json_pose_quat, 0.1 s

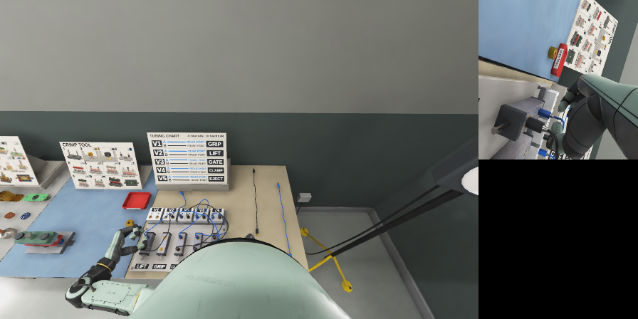R 358 446 84, 58 -71 -41, 78 63 0, 12, tips 22 34 129, 23 77 130, 8 53 89, -13 49 80. Base. Head 0 49. Camera 108 0 903, 66 0 -75, 0 -100 0
{"arm": {"position": [0.358, 0.446, 0.084], "rotation": [0.491, 0.361, 0.758, -0.232], "gripper": 0.012, "thumb": [0.022, 0.034, 0.129], "index": [0.023, 0.077, 0.130], "middle": [0.008, 0.053, 0.089], "ring": [-0.013, 0.049, 0.080]}, "base": [0.000, 0.000, 0.000], "head": [0.001, 0.851]}

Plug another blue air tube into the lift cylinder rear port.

{"arm": {"position": [0.353, 0.450, 0.089], "thumb": [0.023, 0.034, 0.129], "index": [0.023, 0.077, 0.131], "middle": [0.007, 0.053, 0.088], "ring": [-0.013, 0.048, 0.080]}}
